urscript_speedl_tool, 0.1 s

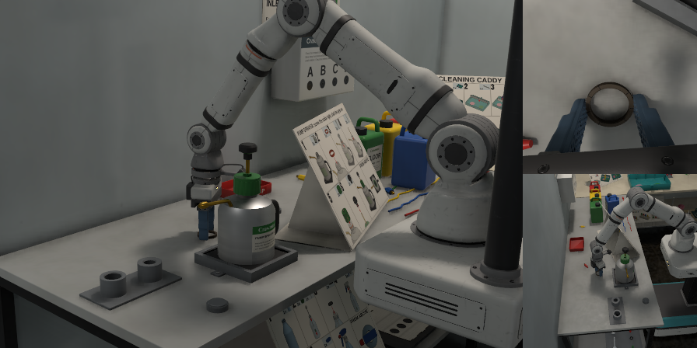R -116 536 1455, 0 100 0, -15 0 -99, 45. Base. Camera 1309, 1 26 97, 100 -2 0

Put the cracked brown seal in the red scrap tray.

speedl(in_tool([-0.006, -0.064, -0.130, 0.00, 0.00, 0.00]), a=5)
rq_move(173)
set_base([0.000, 0.000, 0.00])
